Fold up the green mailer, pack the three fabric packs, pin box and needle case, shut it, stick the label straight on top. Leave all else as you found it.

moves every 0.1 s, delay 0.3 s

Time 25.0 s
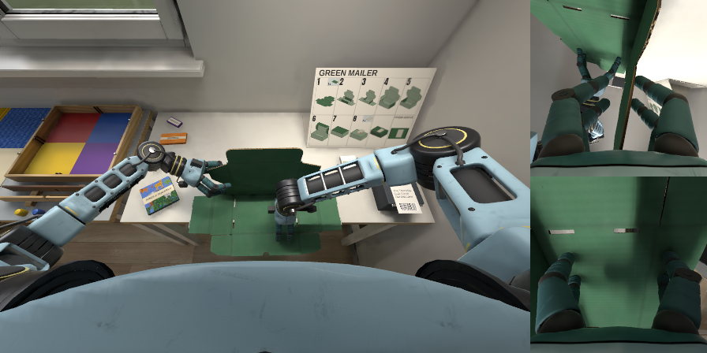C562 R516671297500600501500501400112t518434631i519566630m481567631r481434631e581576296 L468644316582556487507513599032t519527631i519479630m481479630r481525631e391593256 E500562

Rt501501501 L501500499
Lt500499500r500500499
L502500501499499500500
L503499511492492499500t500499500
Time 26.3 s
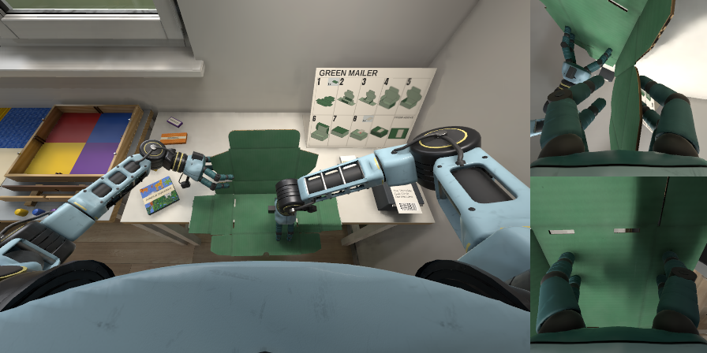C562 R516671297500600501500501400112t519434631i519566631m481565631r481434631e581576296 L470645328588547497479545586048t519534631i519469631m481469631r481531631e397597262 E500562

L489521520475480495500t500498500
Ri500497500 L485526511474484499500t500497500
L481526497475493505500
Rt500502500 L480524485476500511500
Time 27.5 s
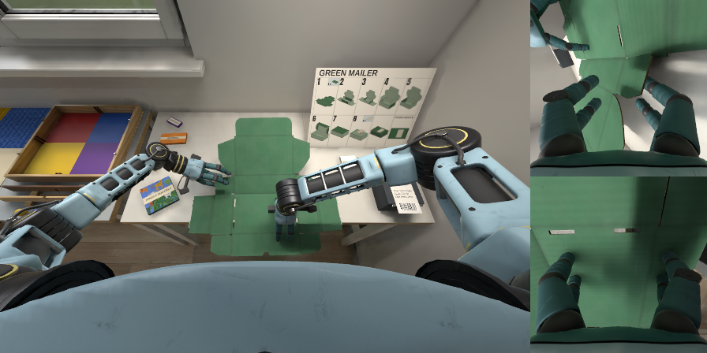C563 R516671297500600501500501400112t519434631i519565631m481566632r481434631e582576296 L463659328573568495434572520052t519535631i519466631m481466631r481533631e394591266 E500562

L522500485501498534500
Ri500499501 L527501487502499534500
L534501490502501532500
Rr500500499 L540502494502501528500
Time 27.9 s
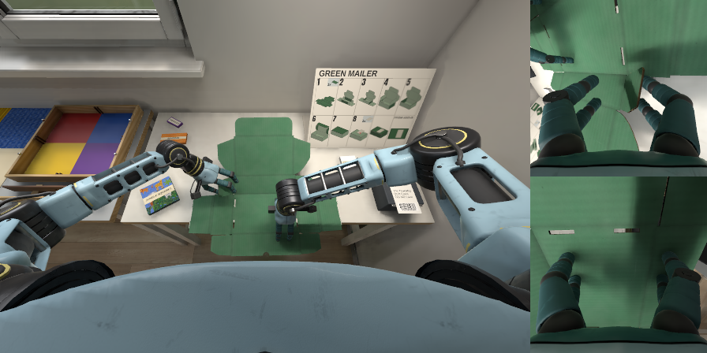C562 R516671297500600501500501400112t518434631i519565631m481566632r481434632e581576296 L468658321542591497410542514052t519535631i519466631m481466631r481534631e395589271 E500562

Ri500499501 L542505499501501520500
L542508504501501512500
L537512509
L531515512r500497499
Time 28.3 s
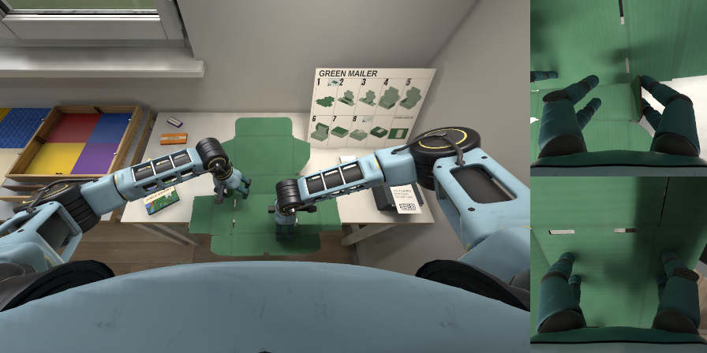C562 R516671297500600501500501400112t518434631i519566631m481566631r481434631e581576296 L479659318507600499402507516052t519534631i519466631m481466631r481536631e412594282 E500562

L520512510
Rm500499500 L510507505r500496499
Ri500499500
hold
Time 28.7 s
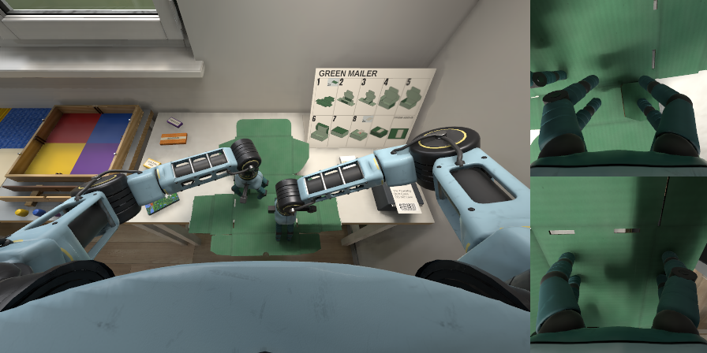C563 R516671297500600501499501400112t518434631i519566632m481566631r481434631e581576296 L490663321500600500401500516052t519534631i519466631m481466631r481535631e425596286 E500562

hold
hold
Rm500499501r500501501 Lr500499501
L501500500
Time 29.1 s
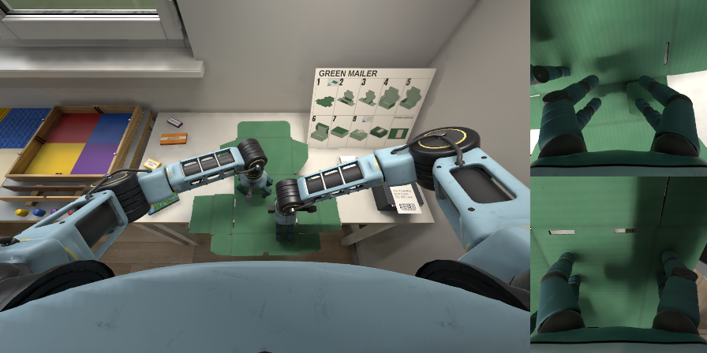C563 R516671297500600501499501400112t518434631i519566631m481566631r481434631e581576296 L492665322500600500401500516052t519534631i519466631m481466631r481533630e426596286 E500562

Lr500500501
Rt501501500 L501501500
hold
hold
hold
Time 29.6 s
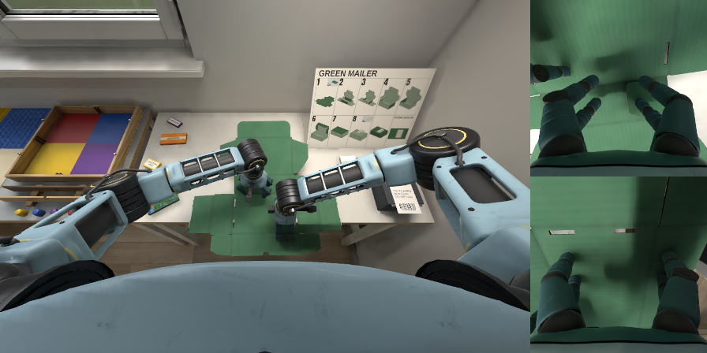C563 R516671297500600501499501400112t518434631i519566631m481566631r481434631e581576296 L492665322500600500401500516052t519534631i519466631m481466631r481533631e426596286 E500562

L497483494
L492468488500500498500r500501500
L482462479498501493500
Ri500499500m500498501 L471466469496502487500
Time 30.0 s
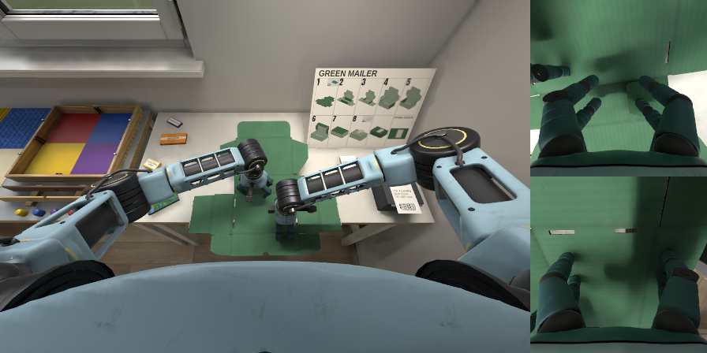C563 R516671297500600501499501400112t519434631i519566631m481566631r481434631e581576296 L492665322500600500401500516052t519534631i519466631m481466631r481533631e425596286 E500562

Rt500501501r500501500 L458473458495503480500
L449478448495504475500
L445487440497504470500
L446496435499505468500
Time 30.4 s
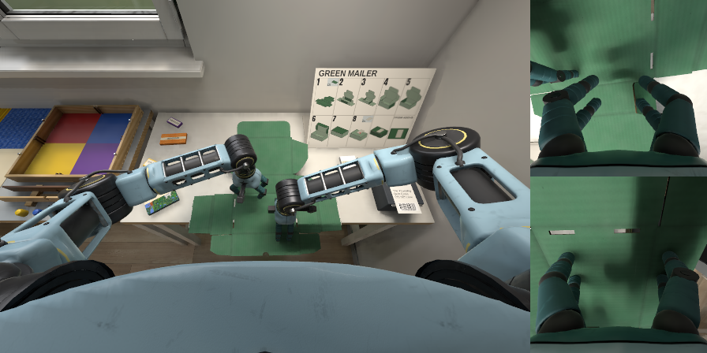C563 R516671297500600501499501400112t519434631i519566631m481566631r481434631e581576296 L485653315510599498402510518052t519534631i519466631m481466631r481534631e408593280 E500562

Rm500498500 L451509436503505466500
L456518440506505466500
Ri500500501 L461522448507502470500
Ri500500501 L464523456508501475500
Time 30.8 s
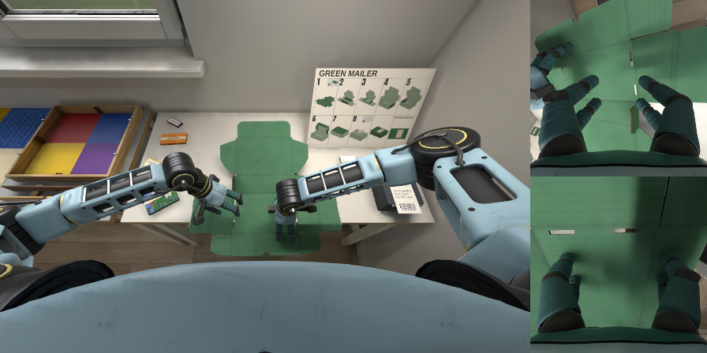C562 R516671297500600501499501400112t519434631i519566631m481566631r481434631e582576296 L468649295543590494413544522052t519534631i519466631m481466631r481534631e380577254 E500562

Ri500500501 L468526463507500479500
Ri500500499 L476535473507500484500
L487543483505500488500
Rr500501501 L499545492503500493500e512539498
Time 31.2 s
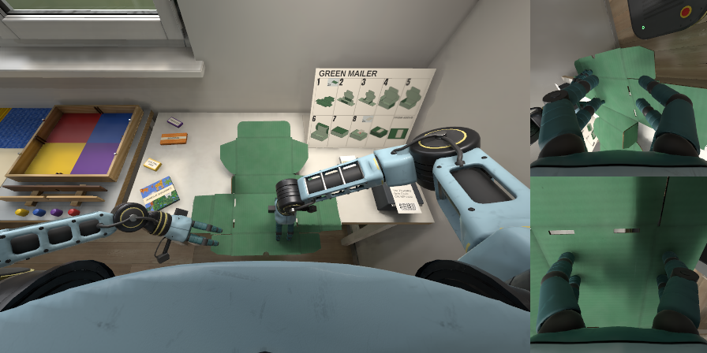C562 R516671297500600501499501400112t519434631i519566632m481566631r481434631e581576297 L456656277572569497434569530052t519534631i519466631m481466631r481534631e374564243 E500562

L511538497
Rm500499501 L522523500
L529507501500500503500
Ri500499501 L527489500500502506500
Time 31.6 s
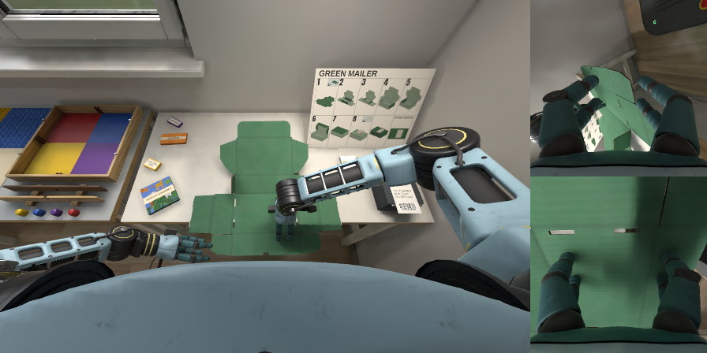C562 R516671297500600501499501400112t519434631i519566630m481566631r481434631e582576297 L451670272581558500445577533052t519534631i519466631m481466631r481534631e378576242 E500562

Rm500498501 L523478499499504510500
L518473498498507515500
Rt500501500m500498501r500502500 L517473499498508519500
L519476500497510523500e500490526
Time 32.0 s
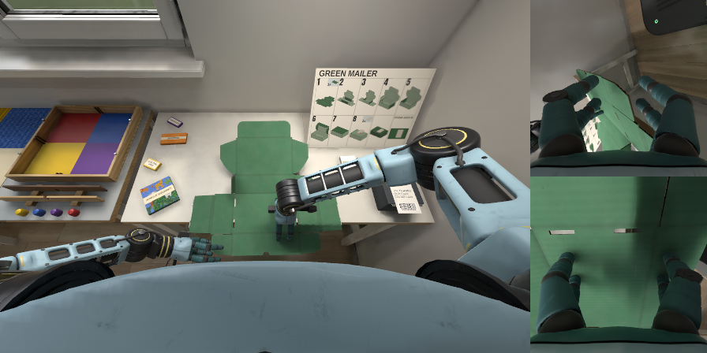C562 R516671297500600501499501400112t519434631i519566631m481566631r481434631e581576297 L460672271579561499443575534052t519534631i519466631m481466631r481534631e378577245 E500562

Ri500499501 L521479501496511528500
L522483503496512531500r500498499
L522487503497513533500r500497499
L526491502500515532500r500496499
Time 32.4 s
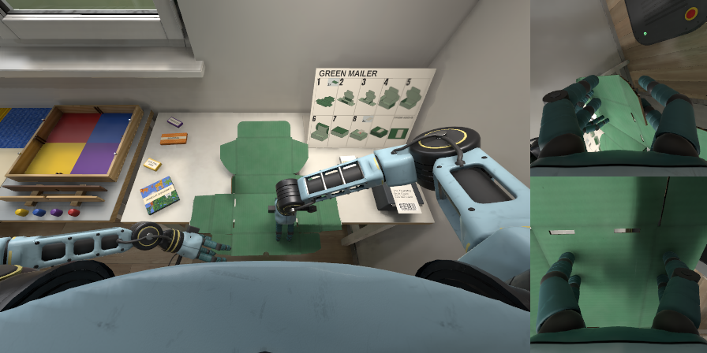C562 R516671297500600501499501400112t519434631i519566631m481566631r481434631e581576297 L466663270563577489431562538052t519534631i519466631m481466631r481536631e378573253 E500562

L531494500504518530500
L537499499507519526500r500496500
Rr500501501 L542506500510517520500e567537543
L541514499511514514500
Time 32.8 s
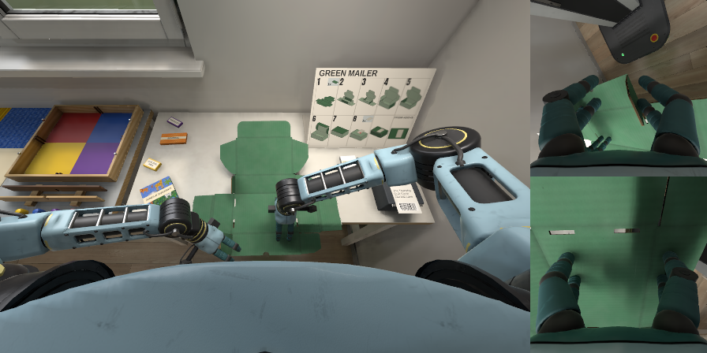C562 R516671297500600501499501400112t519434631i519566631m481566631r481434631e581576297 L473660270529594479420535549052t519534631i519466631m481466631r481535631e390585267 E500562

L536522499511510509500
L526522498508506505500
Ri500498500r500502501 L514515498
L505501499r500499500
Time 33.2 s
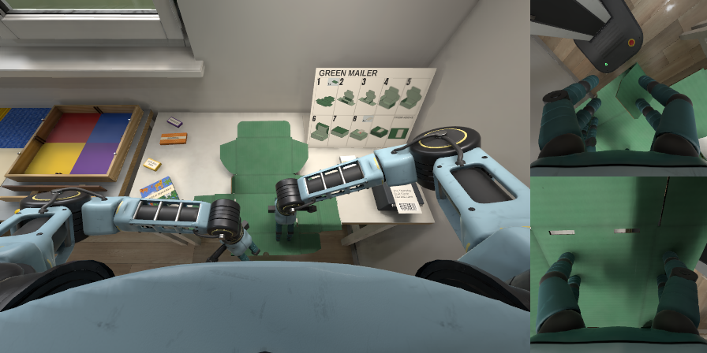C563 R516671297500600501499501400112t519434631i519566631m481566631r481434631e581576296 L485663270504599487426511566052t519534631i519466631m481466631r481533631e410596278 E500562

L501488500
L500480500r500500501
L500478499r500501500
L501483499
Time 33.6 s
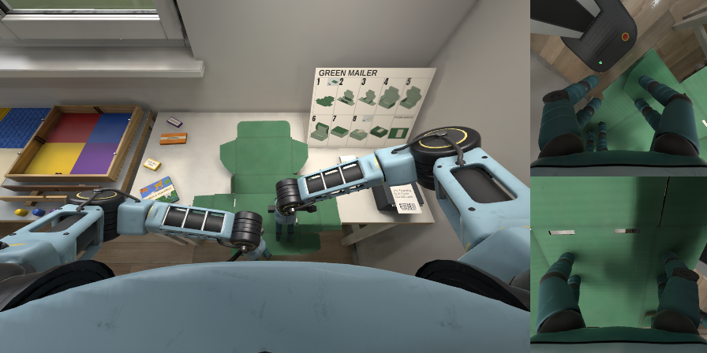C562 R516671297500600501499501400112t519434631i519566631m481566631r481434631e581576296 L490667270500600493428505569052t519534631i519466631m481466631r481532631e415598279 E500562

L501490499
Lr500501500
Rm500497501 L500499499
hold
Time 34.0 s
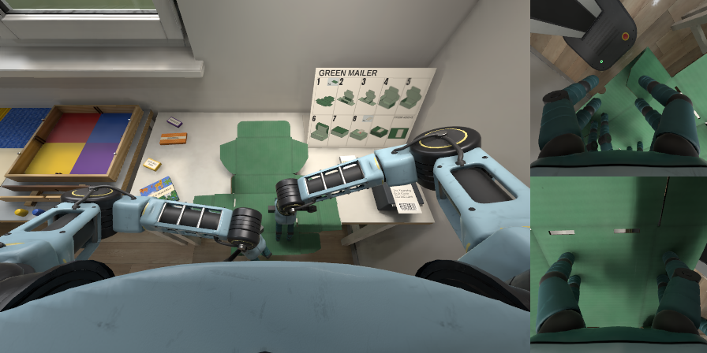C562 R516671297500600501499501400112t519434631i519566631m481566631r481434631e581576296 L490660270500600493428505569052t519534631i519466631m481466631r481533631e414597280 E500562

hold
R501499500t500506500i500494500m500494500r500506500 L497495503505511501500t500512500i500488500m500488500r500512500
R501495501m500495500 L494491507509521501500t500524500i500476500m500476500r500524500
R500492502i500494500m500495500 L491489510512528502500t500527501i500470500m500470500r500531500
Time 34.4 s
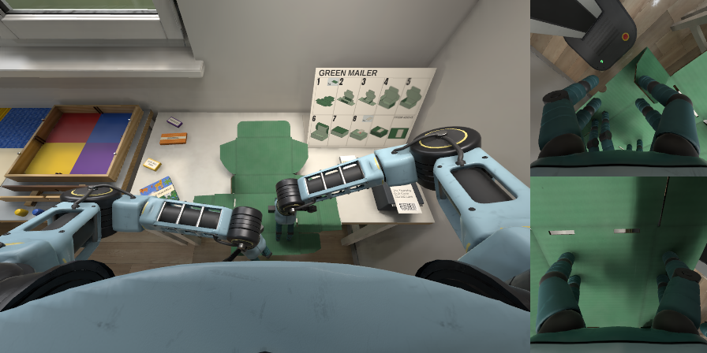C562 R516671297500600501499501400112t519434631i519566631m481566631r481434631e581576296 L490659270500600493428505569052t519534631i519466631m481466631r481533631e414597280 E500562

R499490504t500504500i500496500m500495500r500505500 L490491510513530502500t500519500e497483514
R499492506500499500500t500514502i500479503m500480503r500520503 L490497508515530504500t500511499r500513499
R499495509t500502500i500499500m500498500r500502500 L490504506516529505500
R499497512 L491516502517528507500
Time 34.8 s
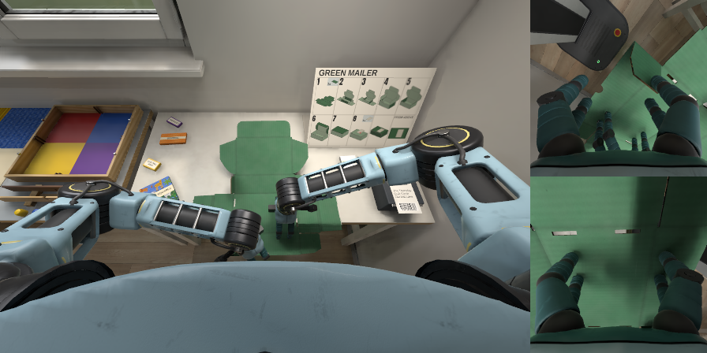C563 R516669297500600500499500400104t519440631i519560631m481561631r481439631e581575296 L488657273499600503446497584101t519559632i519442632m481442632r481558632e413593283 E500562

R499498513t500494499 L491525499518526508500e515502506
R499500512500499500500i500504499e496496503 L492532497521521510500e537498518
R500502510 L493533499525514512500e563492528
R499502508 L494531504529506512500e579496522
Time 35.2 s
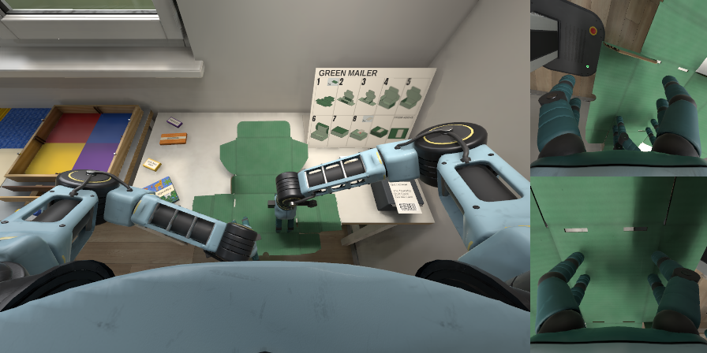C563 R516668301500600500500500400096t519444631i519556632m481556632r481445632e581574297 L484659275497597523479477595112t519566631i519434631m481434631r481566631e416592286 E500562

R500503506 L497526508531499512500e578507504
R499505503 L499520510531495510500e565518487
R499508500 L501514509529493509500e551523477
R499509499 L501508505521494506500
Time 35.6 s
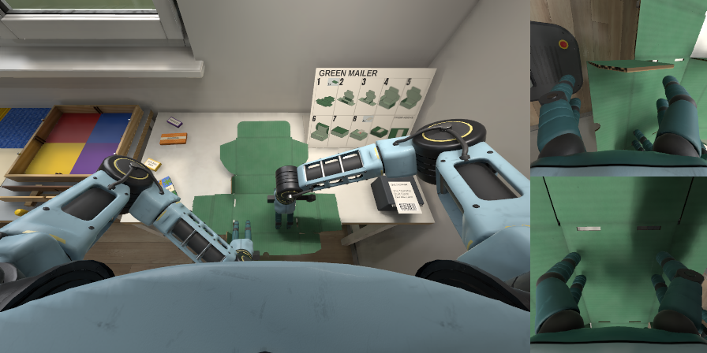C563 R515668304500600500501500400100t519442631i519558631m481558631r481442631e580573298 L482671276490585552499448585112t519566631i519434631m481434631r481566631e439591292 E500562

R500509500
R500507500
hold
hold
